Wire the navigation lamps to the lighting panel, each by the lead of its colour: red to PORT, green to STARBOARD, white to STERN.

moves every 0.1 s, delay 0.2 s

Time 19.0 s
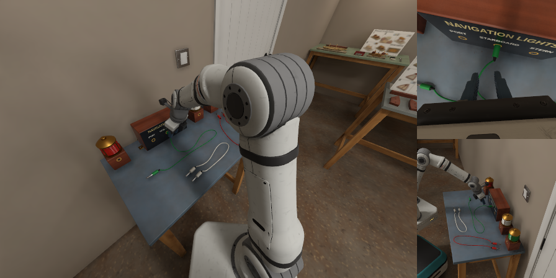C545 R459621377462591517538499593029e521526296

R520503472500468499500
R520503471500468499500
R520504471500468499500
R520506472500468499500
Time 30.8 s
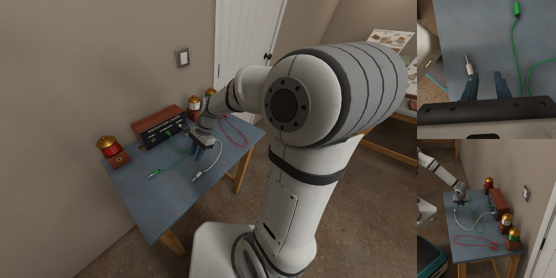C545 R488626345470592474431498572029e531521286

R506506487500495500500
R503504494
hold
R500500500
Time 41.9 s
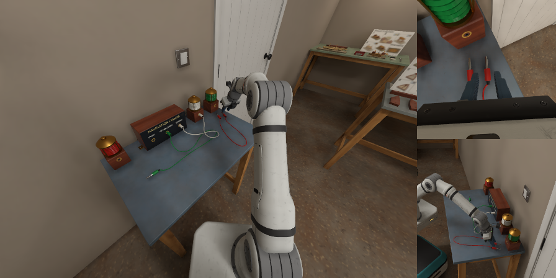C545 R529634447483589543592499539029e540551337

R500516500
R500511500
R500507500
R500504500
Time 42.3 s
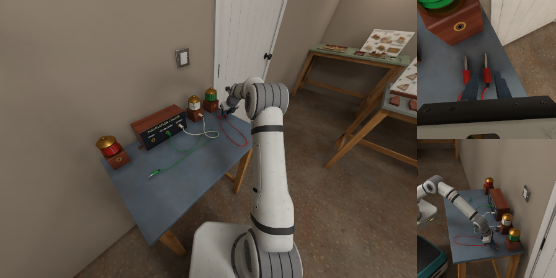C545 R529641447483589543593499538029e540553339

hold
hold
R500499500500500500471
hold
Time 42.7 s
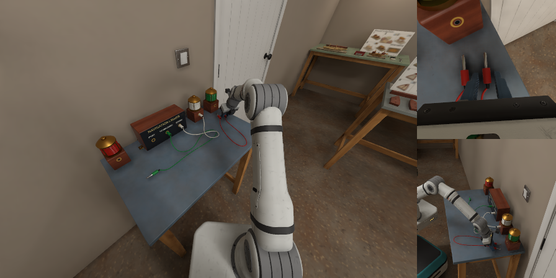C545 R529642447483589543593499538029e540553339

hold
hold
hold
hold
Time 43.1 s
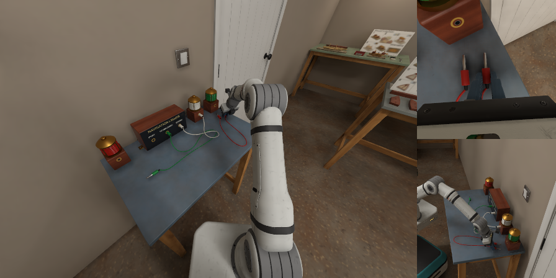C545 R529642447483589543593499538013e540553339

hold
R500495499
R500489499
R500483500
R501479501
R501480500
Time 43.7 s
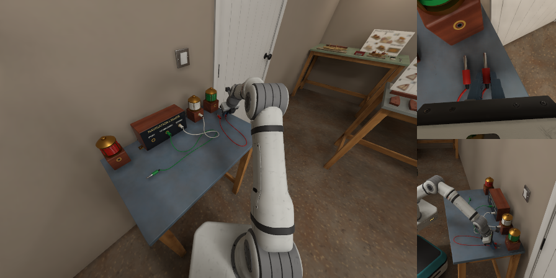C545 R529638447484589543593499538013e540552338

R501484500
R500492500
hold
hold
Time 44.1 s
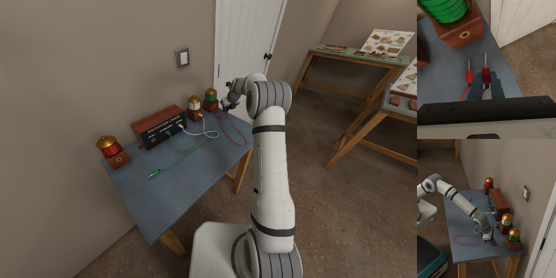C545 R530631447483589543593499538013e540550337

R496498494
R491496487500499500500
R483493479501497500500
R478493472500496500500
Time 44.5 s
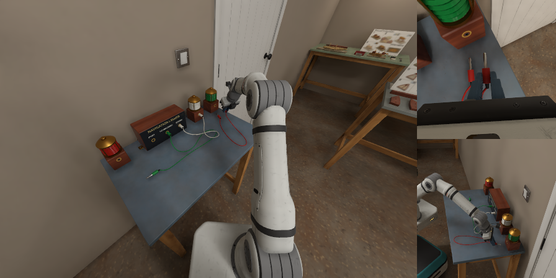C545 R528631445483589543592499538013e539548334

R473492464500496500500
R471493458499495500500
R469494457499495500500
R468495458500495500500
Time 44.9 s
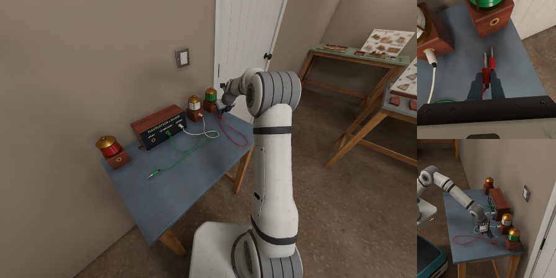C545 R517628430481589542590499544013e535538323

R467496458500494500500
R467497458499494500500
R467498458499495500500
R467499457499495500500
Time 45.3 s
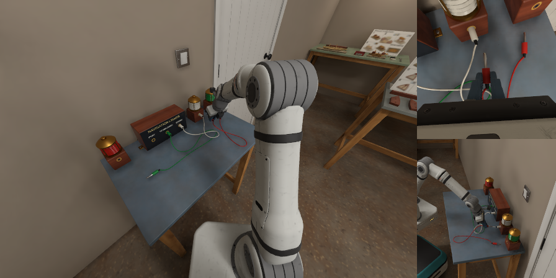C545 R501626410477589540586498552013e531530310

R467499456500494500500
R466501456500494501500
R466501458500495501500
R465501460499495500500
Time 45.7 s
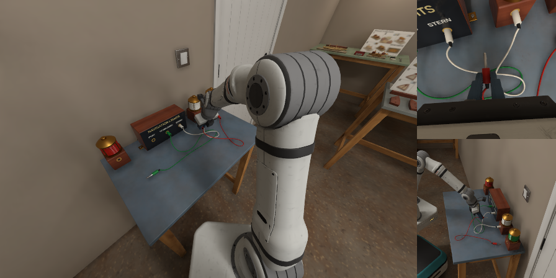C545 R488626394474588539582498558013e528525298

R464501461499495500500
R462502462500495500500
R459504466500495500500
R456506471499495500500
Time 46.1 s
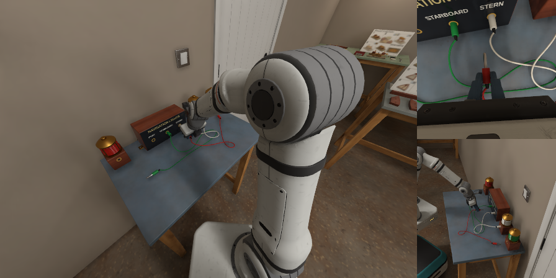C545 R470627375472589537577498564013e525523290

R454507478499496501500
R455506484500497501500
R460506492500497500500
R466505498
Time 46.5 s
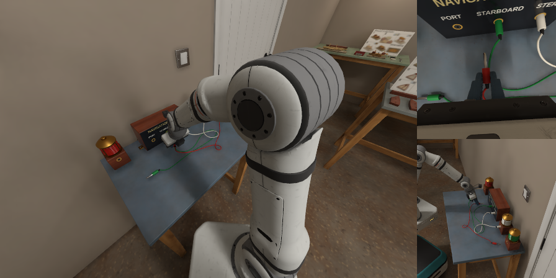C545 R451630366470589535573498568013e519524290

R476504502
R486502503500499501500
R494500502
R498500501
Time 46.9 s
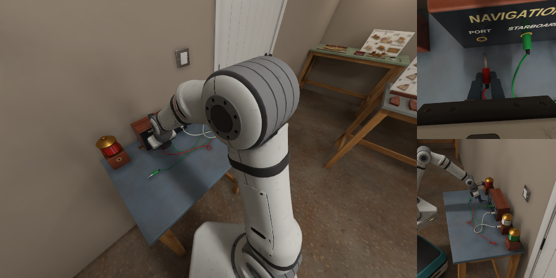C545 R442631367469589534572499569013e512527293

hold
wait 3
R500500501
R496500504
R492500508
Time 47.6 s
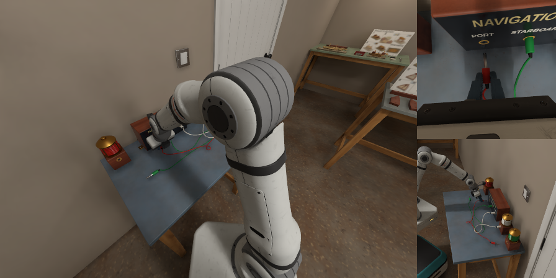C545 R442631367469589534572499569013e512527293

R490500509
R491500508
R491500508
R490500509
